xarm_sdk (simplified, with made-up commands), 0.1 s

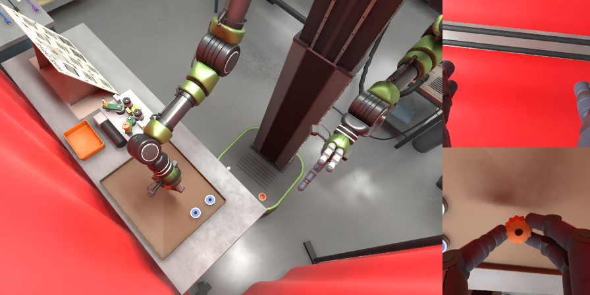R 579 -117 933, 2 -6 -100, 20 -98 7, 16, tips 0 -17 144, 12 18 146, -12 15 146. L 360 216 1215, 100 0 7, 7 0 -100, 126, tips 0 75 145, 12 -74 147, -12 -74 147. Base. Camera 720 166 1857, -36 -24 -90, -66 74 7
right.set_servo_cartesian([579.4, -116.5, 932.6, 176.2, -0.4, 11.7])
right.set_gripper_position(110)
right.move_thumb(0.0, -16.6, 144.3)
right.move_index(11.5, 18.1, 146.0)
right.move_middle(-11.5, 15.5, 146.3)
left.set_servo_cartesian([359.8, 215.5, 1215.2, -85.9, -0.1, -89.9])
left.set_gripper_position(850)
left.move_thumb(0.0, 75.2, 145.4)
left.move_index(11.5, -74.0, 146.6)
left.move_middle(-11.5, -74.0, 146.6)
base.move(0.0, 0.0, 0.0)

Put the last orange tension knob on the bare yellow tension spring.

right.set_servo_cartesian([577.0, -135.8, 989.7, 175.2, -3.2, 18.2])
right.set_gripper_position(9)
right.move_thumb(0.0, 0.1, 137.3)
right.move_index(11.5, 4.6, 141.4)
right.move_middle(-11.5, 0.3, 140.7)
left.set_servo_cartesian([360.1, 215.7, 1215.1, -85.8, -0.1, -89.9])
left.move_index(11.5, -74.1, 146.5)
left.move_middle(-11.5, -74.1, 146.5)
base.move(0.0, -0.2, 0.0)
